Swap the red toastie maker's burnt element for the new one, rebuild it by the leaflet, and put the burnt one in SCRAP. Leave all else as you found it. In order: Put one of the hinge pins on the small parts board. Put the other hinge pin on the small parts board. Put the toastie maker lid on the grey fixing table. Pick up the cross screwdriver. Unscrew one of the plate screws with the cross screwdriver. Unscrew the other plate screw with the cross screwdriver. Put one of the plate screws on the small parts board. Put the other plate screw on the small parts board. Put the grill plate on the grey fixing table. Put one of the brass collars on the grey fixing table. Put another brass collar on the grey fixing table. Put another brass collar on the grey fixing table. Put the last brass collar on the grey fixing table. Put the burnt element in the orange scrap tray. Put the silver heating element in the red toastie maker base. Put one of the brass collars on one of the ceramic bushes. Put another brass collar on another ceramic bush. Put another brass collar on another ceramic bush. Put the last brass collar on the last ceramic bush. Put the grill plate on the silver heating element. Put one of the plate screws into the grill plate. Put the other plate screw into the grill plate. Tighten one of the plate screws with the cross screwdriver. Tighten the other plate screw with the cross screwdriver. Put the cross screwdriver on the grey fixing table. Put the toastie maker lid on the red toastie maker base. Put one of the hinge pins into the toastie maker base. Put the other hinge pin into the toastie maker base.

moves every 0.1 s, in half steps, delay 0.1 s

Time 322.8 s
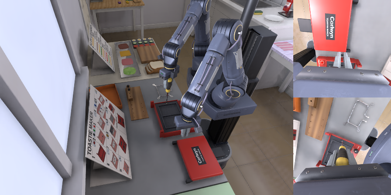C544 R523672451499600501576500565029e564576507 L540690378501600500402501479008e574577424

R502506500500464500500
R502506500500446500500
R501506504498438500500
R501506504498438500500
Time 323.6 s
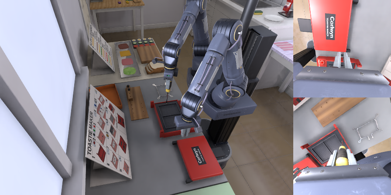C544 R524672451499600500511501599029e559577512 L540690378501600500402501479008e574577424

R502506502500438500500
R502506502500438500500
R502506502500438500500
R502506502500438500500
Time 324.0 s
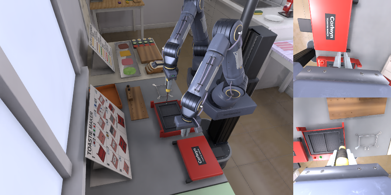C544 R524672451499600499468501595029e556578514 L540690378501600500402501479008e574577424

R502506502500438500500
R502506502500438500500
R502506502500438500500
R502506502500438500500
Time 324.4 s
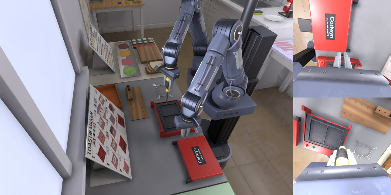C544 R524672451499600499431500573029e553578516 L540690378501600500402501479008e574577424

R502506502500438500500
R502506502500438500500
R502506502500438500500
R501506506498438500500
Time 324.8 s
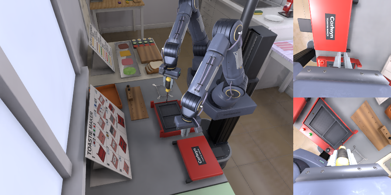C544 R524672451500600499407500537029e550580518 L540690378501600500402501479008e574577424

R501506506498436500500
R502506502500438500500
R502508500502440500500
R502506502500438500500
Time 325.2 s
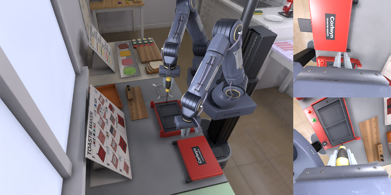C544 R524672451500600499400500494029e546581519 L540690378501600500402501479008e574577424

R502506502500438500500
R502506502500438500500
R502506502500438500500
R502506502500438500500
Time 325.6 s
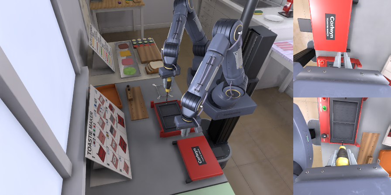C544 R524672451501600499412501453029e543583521 L540690378501600500402501479008e574577424

R502506502500438500500
R502506502500438500500
R501506506498438500500
R501506506498438500500
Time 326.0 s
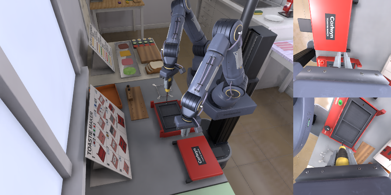C544 R524672451501600500440500420029e540584522 L540690378501600500402501479008e574577424

R502506502500438500500
R502506500502438500500
R502506502500438500500
R502506502500436500500
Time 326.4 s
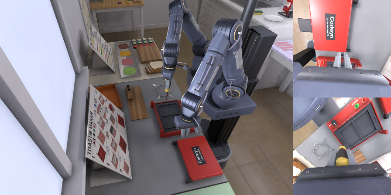C544 R524672451501600500479501402029e537586523 L540690378501600500402501479008e574577424

R502506502500438500500
R502508502500438500500
R497506506498438498500
R500506502500436498500
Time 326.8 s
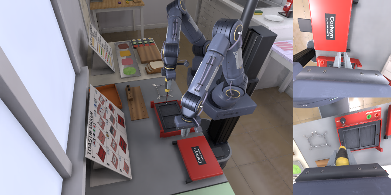C544 R524672451501600501522500402029e534589524 L540690378501600500402501479008e574577424

R501506504500438500500
R503506505500438502500
R501506504500438500500
R501502504500454500500
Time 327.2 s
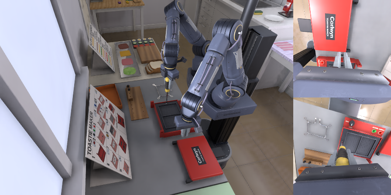C544 R524672451500600501562500421029e531591526 L540690378501600500402501479008e574577424

R501496504
R501496504500500500500
R502496500502510500500
hold
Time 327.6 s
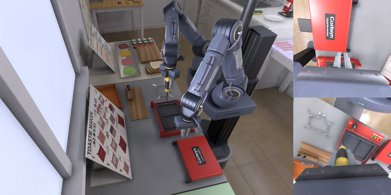C544 R523671451501600501566500425029e531591526 L540690378501600500402501479008e574577424

R502496502500504500500
R501494504
R502492502
hold
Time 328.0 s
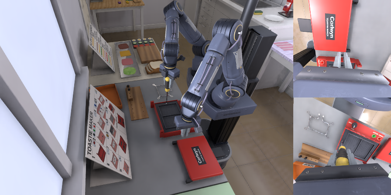C544 R523670451501600501565500424029e531591526 L540690378501600500402501479008e574577424

hold
R502498502
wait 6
R502498500500520500500
R502498500500556500500
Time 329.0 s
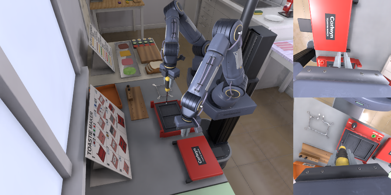C544 R523670451501600501564500423029e532591526 L540690378501600500402501479008e574577424

R502498500500584500500
R502498502500596500500
R500498502500598500500
R500498502500596500500
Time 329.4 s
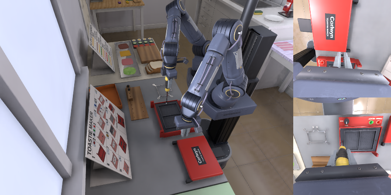C544 R524670452502600501511501401029e536587524 L540690378501600500402501479008e574577424

R502498500500596500500
R504500503500594500500
R502498502500594500500
R499498504500596500500
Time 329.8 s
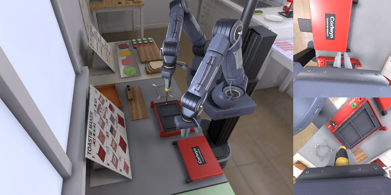C544 R524670452502600499446501416029e541584523 L540690378501600500402501479008e574577424

R502498502500594500500
R504500503500598500500
R502498498502598500500
R502498500500596500500
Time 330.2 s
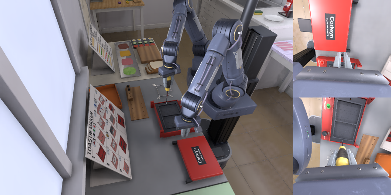C544 R524670452501600499405501469029e546581521 L540690378501600500402501479008e574577424

R502498500500596500500
R502498502500594500500
R500498500500596500500
R500498502500598500500
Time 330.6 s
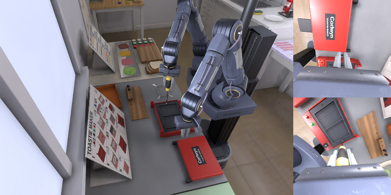C544 R524670451500600499406501535029e550579518 L540690378501600500402501479008e574577424

R502498502500598500500
R502498502500596500500
R502498502500596500500
R500498502500596500500
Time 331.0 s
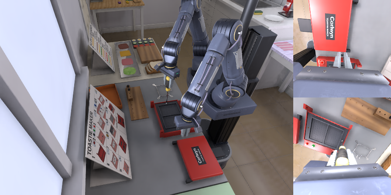C544 R524670451499600499451501587029e555577515 L540690378501600500402501479008e574577424

R502498502500596500500
R502498502500594500500
R502498502500596500500
R502498502500596500500
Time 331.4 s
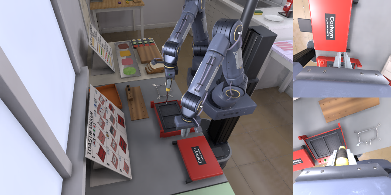C544 R524670451499600500516501599029e560576512 L540690378501600500402501479008e574577424

R502498502500596500500
R502498502500598500500
R506498503500576502500
R506498503500540502500
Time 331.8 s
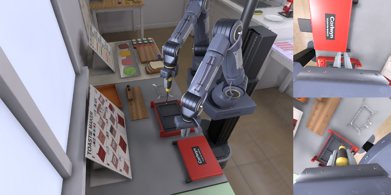C544 R523670451499600500574500567029e565576508 L540690378501600500402501479008e574577424

hold
hold
R500498502500500500500
hold
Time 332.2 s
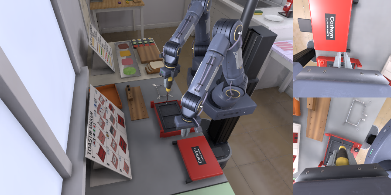C544 R524670451498600500580501560029e565576508 L540690378501600500402501479008e574577424

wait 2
R502500502
R502502502
R502504502
R502504500
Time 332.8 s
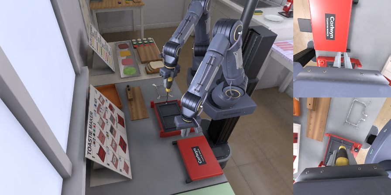C544 R524671451498600501580501559029e565576508 L540690378501600500402501479008e574577424

R502504500
R502504502
R502504502
hold
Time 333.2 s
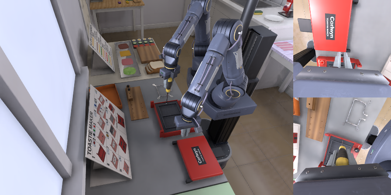C544 R524671451498600501580501560029e565576507 L540690378501600500402501479008e574577424

hold
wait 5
R502506502
hold
R502506502500488500500
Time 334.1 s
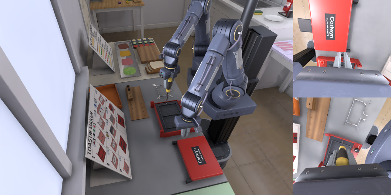C544 R524671451498600501580501560029e565576507 L540690378501600500402501479008e574577424

R502504502500464500500
R502506502500446500500
R502506502500438500500
R502506502500438500500
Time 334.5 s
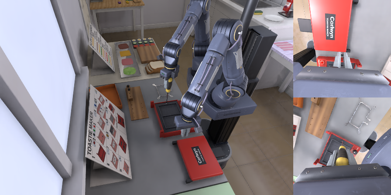C544 R524671451498600500562501578029e563576509 L540690378501600500402501479008e574577424

R500506502500438498500
R502506502500436500500
R502506502500438500500
R502506502500438500500
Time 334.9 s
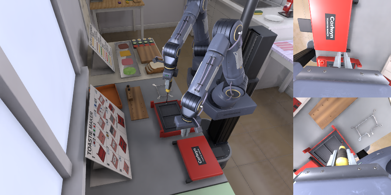C544 R524671451498600500523501597029e559577511 L540690378501600500402501479008e574577424

R502506502500438500500
R502506502500438500500
R502506502500438500500
R502506502500436500500
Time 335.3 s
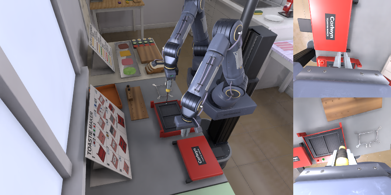C544 R524671451499600499481500598029e556577514 L540690378501600500402501479008e574577424

R502506502500438500500
R502506502500436500500
R504506503500438500500
R504506503500438500500
